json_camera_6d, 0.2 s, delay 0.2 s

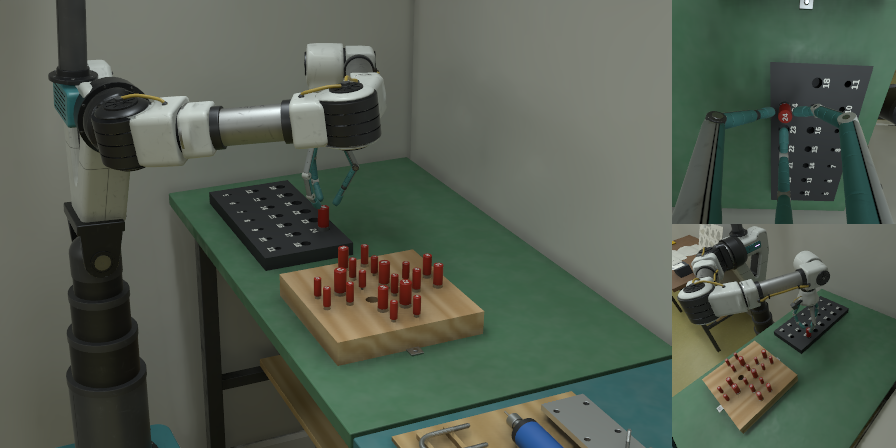R -24 -49 2267, 0 92 40, -100 -3 8, 32, tips 0 -23 199, 19 11 199, -19 11 199. Base. Camera 1819, 0 -92 -40
{"arm": {"position": [-0.024, -0.049, 2.267], "rotation": [-0.086, 0.399, -0.913, -0.996, -0.032, 0.080], "gripper": 0.032, "thumb": [0.000, -0.023, 0.199], "index": [0.019, 0.011, 0.199], "middle": [-0.019, 0.011, 0.199]}, "base": [0.000, 0.000, 0.000]}

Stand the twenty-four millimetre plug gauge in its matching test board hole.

{"arm": {"position": [-0.024, -0.026, 2.276], "rotation": [-0.087, 0.399, -0.913, -0.996, -0.031, 0.081], "gripper": 0.032, "thumb": [0.000, -0.022, 0.199], "index": [0.019, 0.011, 0.199], "middle": [-0.020, 0.011, 0.199]}, "base": [0.000, 0.000, 0.000]}
